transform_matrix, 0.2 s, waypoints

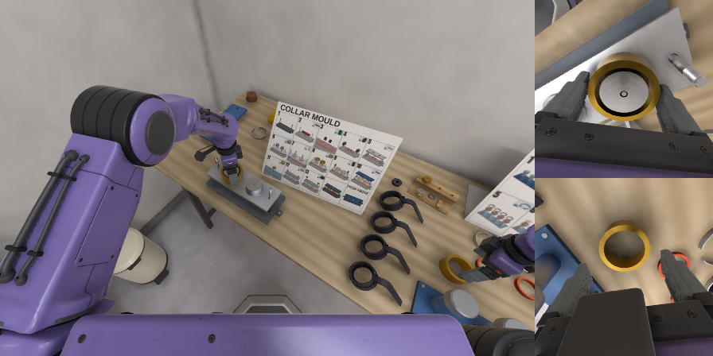R 261 -594 886, 0 0 -100, 64 -77 0, 94. L 582 131 901, 0 0 -100, 96 28 0, 86. Base. Head 0 55. Camera 123 0 1514, 57 0 -82, 0 -100 0
right matrix: 0.770 0.638 -0.004 0.261 0.638 -0.770 0.002 -0.594 -0.002 -0.004 -1.000 0.886; gripper: 0.094
left matrix: -0.282 0.959 -0.001 0.582 0.959 0.282 0.002 0.131 0.002 0.000 -1.000 0.901; gripper: 0.086
base: 0.000 0.000 0.000
head: 0.000 0.959

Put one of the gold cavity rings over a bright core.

right matrix: 0.770 0.638 0.005 0.261 0.638 -0.770 0.002 -0.595 0.005 0.002 -1.000 0.864
left matrix: -0.283 0.959 -0.001 0.581 0.959 0.283 0.004 0.131 0.004 0.000 -1.000 0.905; gripper: 0.094
